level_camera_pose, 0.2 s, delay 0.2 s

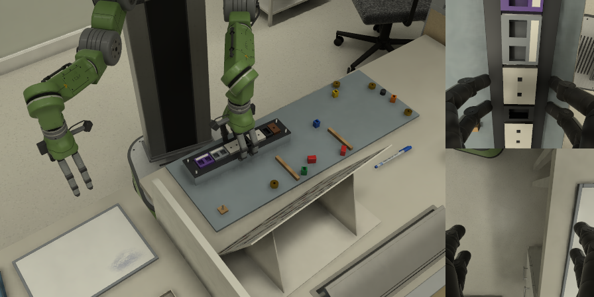R -421 1037 868, 0 100 0, 60 0 -80, 126, tips 18 -74 147, 18 74 147, -18 74 147, -18 -74 147. L 26 1078 992, -1 100 0, -52 -1 86, 67, tips 18 41 146, 18 -42 146, -18 -42 146, -18 41 146. Base. Camera 1129, -1 74 67, 100 2 0
R395759467500600500560500420126t500500500i500500500m500500500r500500500 L507769498499600500448499586067t500500500i500500500m500500500r500500500 B500500500

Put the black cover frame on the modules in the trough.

L507766498499600501448499586072t500504500i500497500m500497500r500503500
